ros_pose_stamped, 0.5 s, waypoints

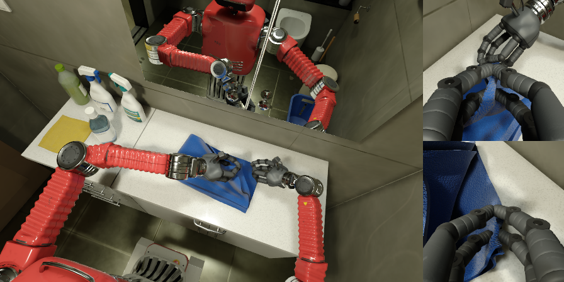R 658 -309 85, 32 72 -61, 88 -47 -10, 0, tips 19 -4 147, 18 5 148, -18 10 148, -18 -7 147. L 583 -223 186, 46 -69 -56, -83 -56 0, 0, tips 18 4 147, 18 -6 148, -18 -9 148, -18 7 148. Camera 257 -206 922, 48 11 -87, 32 -95 5
right_pose: {position: {x: 0.6583, y: -0.3089, z: 0.0849}, orientation: {x: -0.781, y: -0.443, z: -0.354, w: 0.262}}
right_gripper: {position: 0.0000}
right_thumb: {thumb_x: 0.0186, thumb_y: -0.0039, thumb_z: 0.1466}
right_index: {index_x: 0.0184, index_y: 0.0053, index_z: 0.1476}
right_middle: {middle_x: -0.0184, middle_y: 0.0097, middle_z: 0.1476}
right_ring: {ring_x: -0.0184, ring_y: -0.0071, ring_z: 0.1468}
left_pose: {position: {x: 0.5826, y: -0.2232, z: 0.1857}, orientation: {x: 0.779, y: -0.415, z: 0.414, w: 0.223}}
left_gripper: {position: 0.0000}
left_thumb: {thumb_x: 0.0185, thumb_y: 0.0035, thumb_z: 0.1466}
left_index: {index_x: 0.0184, index_y: -0.0055, index_z: 0.1482}
left_middle: {middle_x: -0.0184, middle_y: -0.0087, middle_z: 0.1478}
left_ring: {ring_x: -0.0184, ring_y: 0.0072, ring_z: 0.1476}

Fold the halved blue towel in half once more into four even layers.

right_pose: {position: {x: 0.6748, y: -0.3114, z: 0.0487}, orientation: {x: -0.774, y: -0.457, z: -0.368, w: 0.236}}
right_gripper: {position: 0.0003}
right_thumb: {thumb_x: 0.0189, thumb_y: 0.0221, thumb_z: 0.1306}
right_index: {index_x: 0.0184, index_y: -0.0325, index_z: 0.1199}
right_middle: {middle_x: -0.0184, middle_y: -0.0308, middle_z: 0.1208}
right_ring: {ring_x: -0.0184, ring_y: 0.0308, ring_z: 0.1210}
left_pose: {position: {x: 0.5811, y: -0.2234, z: 0.1854}, orientation: {x: 0.779, y: -0.415, z: 0.414, w: 0.223}}
left_thumb: {thumb_x: 0.0185, thumb_y: -0.0216, thumb_z: 0.1305}
left_index: {index_x: 0.0184, index_y: 0.0342, index_z: 0.1194}
left_middle: {middle_x: -0.0184, middle_y: 0.0321, middle_z: 0.1202}
left_ring: {ring_x: -0.0184, ring_y: -0.0315, ring_z: 0.1209}
